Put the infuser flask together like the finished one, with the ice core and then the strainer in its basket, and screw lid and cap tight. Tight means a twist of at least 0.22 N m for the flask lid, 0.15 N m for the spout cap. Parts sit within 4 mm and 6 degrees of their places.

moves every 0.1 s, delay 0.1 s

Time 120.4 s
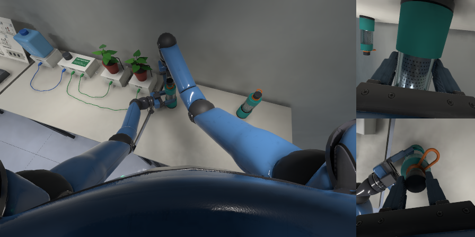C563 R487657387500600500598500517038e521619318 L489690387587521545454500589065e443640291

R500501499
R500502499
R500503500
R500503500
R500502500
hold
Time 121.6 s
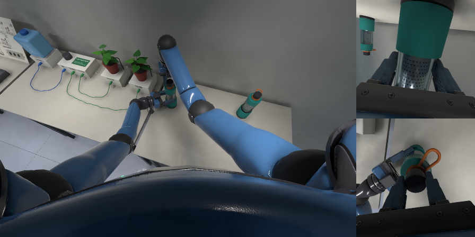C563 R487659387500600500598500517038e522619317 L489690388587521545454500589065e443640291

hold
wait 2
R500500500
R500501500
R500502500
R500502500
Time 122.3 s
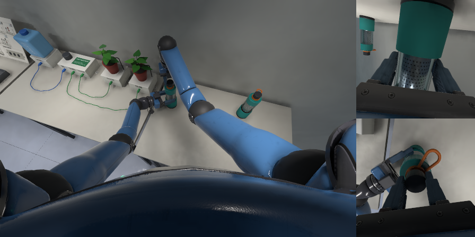C563 R487660387500600500598500517038e522619317 L489690388587521545454500589065e443640291

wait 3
R500501500
R500502500
hold
hold
R500503500500507500500
R500503499500517500500
R500503499500528500500
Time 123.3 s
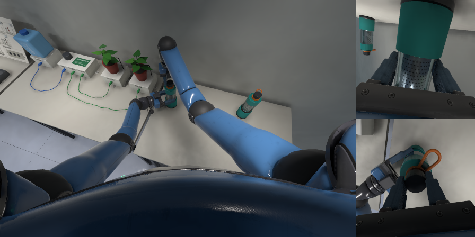C563 R487660387501600500599499510038e522619317 L489690388587520545454500589065e443640292

R500503500500536500500
R500503500500539500500
R499503500500540500500
R499503500500541500500
R499503500500541500500
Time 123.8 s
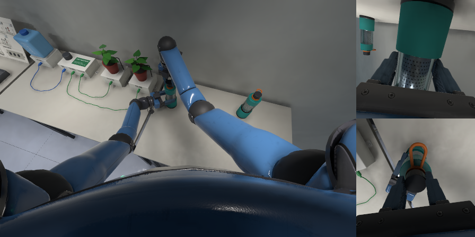C563 R487660387501600500583499445038e521619317 L489690388587520545454500589065e442640292

R499503500500541501500
R499502500501540501500
R499502500500540500500
R499502500500541500500
R499502500500541500500
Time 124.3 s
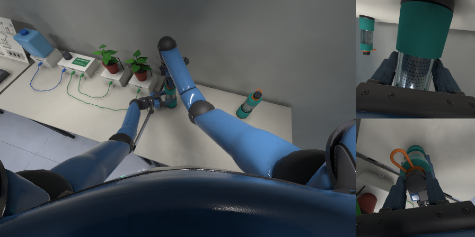C563 R487660387500600499522499403038e522619317 L489690388587520545454501589065e442640292

R499502500500540500500
R499502500501540500500
R499502500501538500500
R499502501500524500500
hold
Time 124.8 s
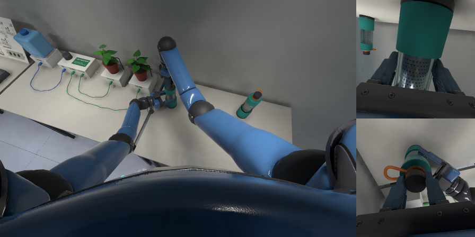C563 R487660386500600499453500412038e521619317 L489690388587520545454501589065e442640292

hold
hold
R499502500501508501500
R499502500501517501500
R499502500500526500500
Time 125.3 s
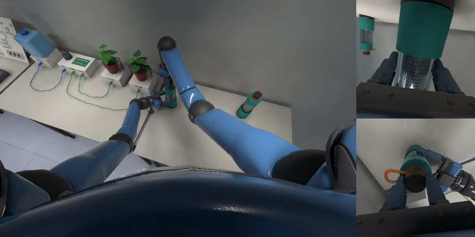C563 R487660386500600500444500417038e522620317 L489690388587520545454501589065e442640292

R499502501500533500500
R499502501500537500500
R500502501500538500500
R500502500501537500500
R500502500501537500500
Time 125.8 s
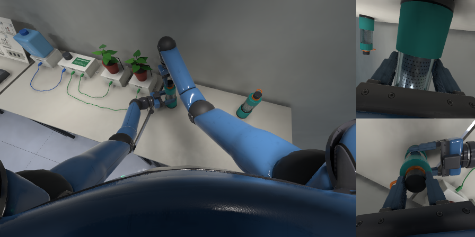C563 R487660386500600499406500467038e522619317 L489690388587521545454501589065e443640292

R500502501500537500500
R500502501500538500500
R500502501500538500500
R500502501501537500500
R500502501501537500500
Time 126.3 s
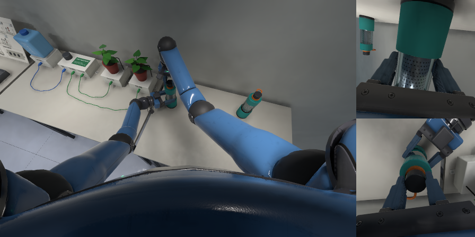C563 R487660386500600500406500535038e522619317 L489690388587521545454501589065e443640292

R500502501500537500500
R500502501500537500500
R500502501500535500500
R500502500501522500500
hold
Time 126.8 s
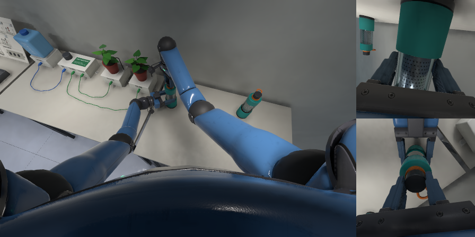C563 R487661387500600500447500585038e522620317 L489690388587521545454501589065e443640291

R500501501500502500500
hold
hold
R501502500501508500500
R501502500501517500500
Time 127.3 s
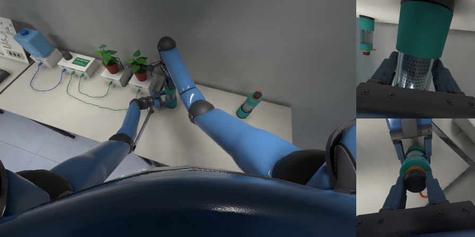C563 R487661386500600500451500587038e522620317 L489690388587521545454500589065e443640291

R500502501500526500500
R500502501500533500500
R501502501500537500500
R501502500500535500500
R501502500500522500500
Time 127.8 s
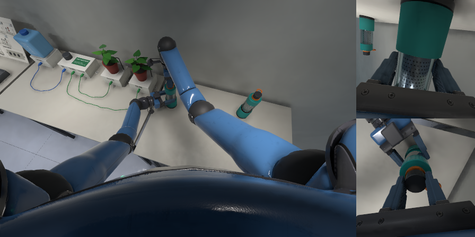C563 R487661387500600500504500600038e522619317 L489690388587521545454500589065e443640291

hold
hold
hold
R500502500500508500500
R500502500500517500500
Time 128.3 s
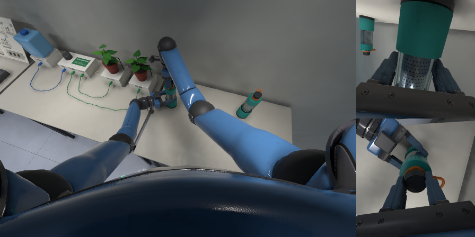C563 R487661387500600500518500598038e522619317 L489690388587521545454500589065e443640291

R500502500500525500500
R500502500500531500500
R500502500500534500500
R500502500500533500500
R500502500500521500500
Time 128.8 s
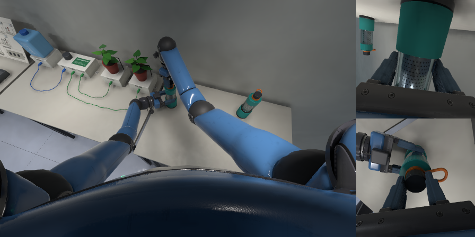C563 R487661387500600500565500576038e522619317 L489690388587520545454500589065e443640291

hold
hold
R500502500500500500514
R500501500500500500511
hold
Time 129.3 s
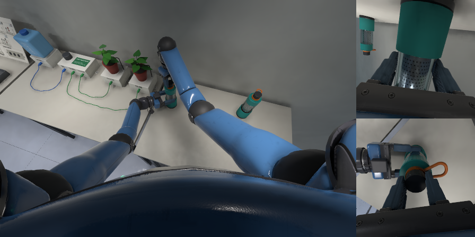C563 R487661387500600500574500567041e522619317 L489690388587520545454500589065e443640291

hold
hold
R500499500
R500498500500498500500
R501498500500486500500
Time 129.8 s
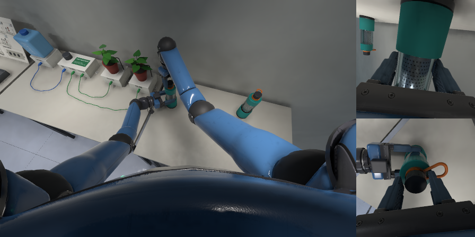C563 R487661387500600500573500568049e522619317 L489690388587520545454500589065e443640291

R501499499500471500500
R500500499500458500500
R499500500500450500500
R500500500500447500500
R500500500500446501500
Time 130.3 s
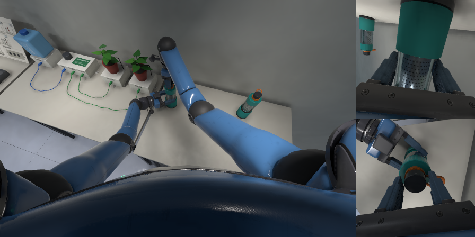C563 R487661387500600500503500600049e522619317 L489690387587520545454500589065e443640291

R500500500500446501500
R500499500500446500500
R500500499500446500500
R500500499500446500500
R501500500500446500500
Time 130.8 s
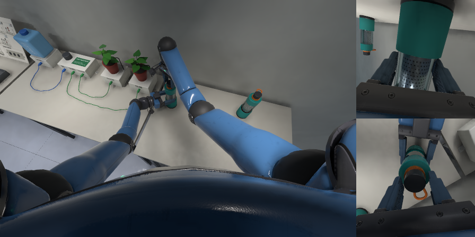C563 R487661386499600500416500554049e522620317 L489690387587520545454500589065e443640291

R500499500500446500500
R500499500500446500500
R500499500500446500500
R500500500500446500500
R500500500500446500500
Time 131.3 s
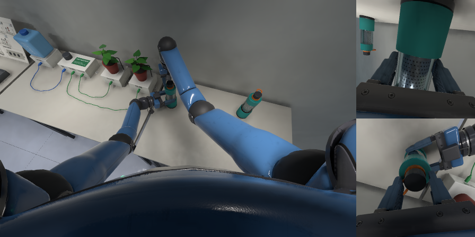C563 R487661387500600500410499456049e522619317 L489690387587520545454500589065e443640291

R500500500500446500500
R500500500500447500500
R500500500500447500500
R500499500500446500500
R501499499500446500500
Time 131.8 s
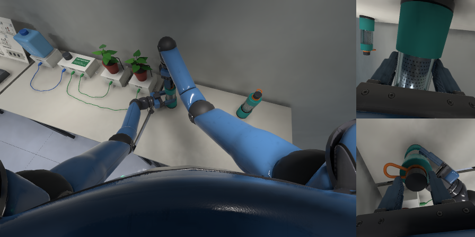C563 R487661387500600499490499400049e522619317 L489690387587520545454500589065e443640291

R501500499500446500500
R500500500500446500500
R500500500500447500500
R500500500501457500500
R500500499500469500500
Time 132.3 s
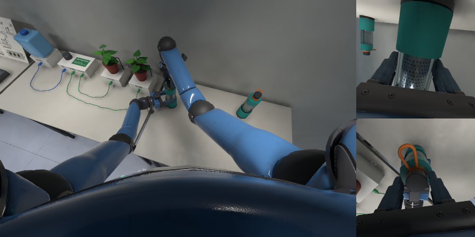C563 R487661387501600500576499435049e522620317 L489690387587520545454500589065e443640291

R500500499500483500500
R500499500
hold
hold
R500500500500500500492
hold
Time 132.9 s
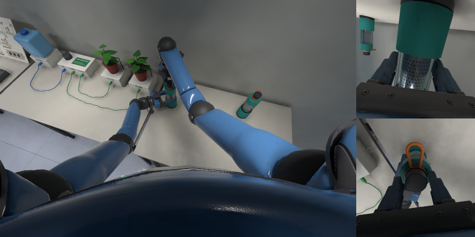C563 R487661387501600500585499447049e522620317 L489690387587520545454500589065e443640291

hold
R501499500
hold
R500500500500500500492
hold
hold
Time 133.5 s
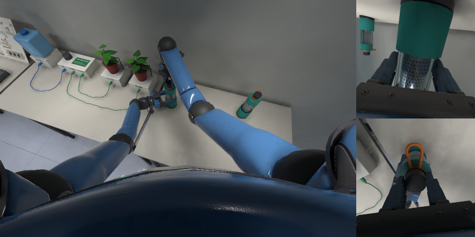C563 R487661387501600500585499447038e522619317 L489690388587520545454500589065e443640291

hold
R500500500500500500492
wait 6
R500501500500508500500
R500502500500517500500
R500502500500525500500
R500502500500530500500
